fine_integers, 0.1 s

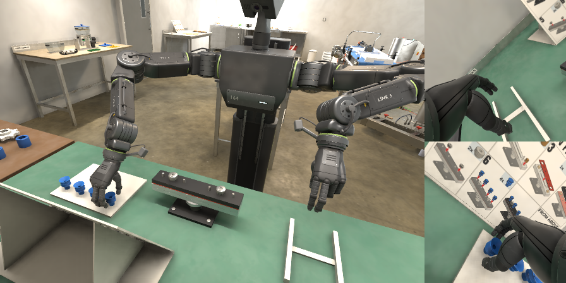R 627 -284 36, 0 0 -100, 100 -6 0, 44, tips 12 11 104, 20 68 105, 6 68 105, -8 34 55, -18 33 50. L 533 253 169, 0 0 -100, -100 -4 0, 66, tips 12 0 105, 20 -78 106, 5 -79 105, -8 -34 55, -18 -33 50. Base. Camera 1001 158 537, -82 -29 -50, -36 93 5
62655,-28431,3641,-22866,-21504,-51,4446,1207,1065,10426,2025,6770,10500,569,6770,10467,-818,3388,5531,-1829,3329,4984,53350,25262,16906,-22608,21773,-31,6618,1243,19,10463,1982,-7830,10552,515,-7888,10541,-809,-3411,5516,-1790,-3282,5002,0,0,0

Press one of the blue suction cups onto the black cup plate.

62652,-28455,3638,-22871,-21500,-66,4053,1307,1365,10426,2025,6470,10500,569,6570,10467,-821,3388,5542,-1819,3330,4990,53356,25240,16909,-22607,21769,-26,6601,1249,11,10466,1986,-7813,10554,511,-7938,10533,-814,-3418,5516,-1752,-3338,4922,-1,2,0
